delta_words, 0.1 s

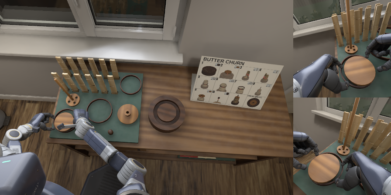R -395 1129 333, -42 91 -5, -12 0 99, 29, tips 15 17 125, 15 77 125, 6 44 74, -10 41 66, -22 39 60. L -519 1129 318, 42 91 5, 11 0 -99, 29, tips 15 -16 124, 15 -77 125, 6 -44 75, -10 -40 66, -21 -39 60. Base. Camera 1195, 0 92 39, 100 0 0

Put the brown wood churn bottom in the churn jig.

R left 4 down 2 near 1 tipaway 0 open 1t500500500i500500500m500500500r500500500l500500500 L right 2 down 3 tipaway 0t500500500i500500500m500501500r500500501l500500500 B500500500
